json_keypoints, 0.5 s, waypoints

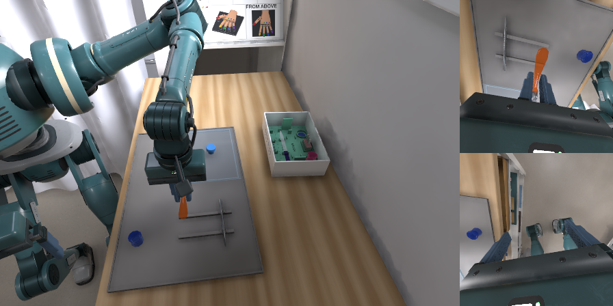R 413 54 92, 0 0 -100, 0 -100 0, 110. L 401 367 94, 0 -1 -100, -36 -93 0, 13. Base. Camera 737 306 565, -62 33 -72, 46 89 1
{"right": {"points": [413.1, 53.5, 211.6, 413.1, 118.6, 91.6, 413.1, -11.4, 91.5]}, "left": {"points": [400.3, 367.6, 213.6, 394.8, 351.1, 93.6, 406.9, 382.4, 93.5]}, "base": [0.0, 0.0, 0.000]}

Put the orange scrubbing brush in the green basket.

{"right": {"points": [413.1, 53.8, 211.6, 413.1, 118.8, 91.6, 413.0, -11.2, 91.6]}, "left": {"points": [364.8, 557.9, 211.4, 359.5, 545.7, 91.3, 370.4, 570.6, 91.4]}, "base": [0.0, -0.1, 0.000]}
